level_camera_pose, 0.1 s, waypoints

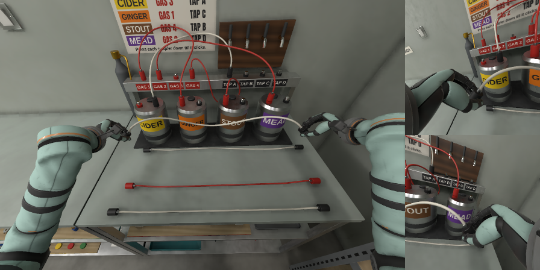R 318 335 355, -43 83 36, 42 -17 89, 17, tips 13 25 105, 17 55 105, 4 55 105. L -262 335 351, 32 84 43, 57 19 -80, 17, tips 13 -25 105, 18 -54 105, 3 -55 105. Base. Head 0 32. Camera 541, -2 70 72, 100 3 0
R580584339457583536542483589017t500500500i500500500m500500500 L435584338532584543557519420017t500500500i500500500m500500500 B500500500 E500500

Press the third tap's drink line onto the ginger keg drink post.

R579581339455580539545483588002t501515496i500491497m500495498 L436582339534582547561519423002t501485496i499510497m500504499
